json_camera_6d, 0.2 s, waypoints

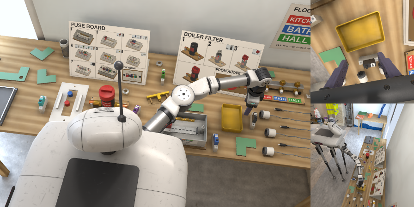R 437 14 1510, -5 56 83, 21 -81 55, 68. Base. Camera 2237, 5 -56 -83
{"arm": {"position": [0.437, 0.014, 1.510], "rotation": [-0.977, -0.197, 0.079, 0.207, -0.806, 0.554], "gripper": 0.068}, "base": [0.000, 0.000, 0.000]}

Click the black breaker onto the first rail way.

{"arm": {"position": [0.439, 0.015, 1.511], "rotation": [-0.977, -0.198, 0.077, 0.207, -0.806, 0.555], "gripper": 0.068}, "base": [0.002, -0.027, 0.000]}
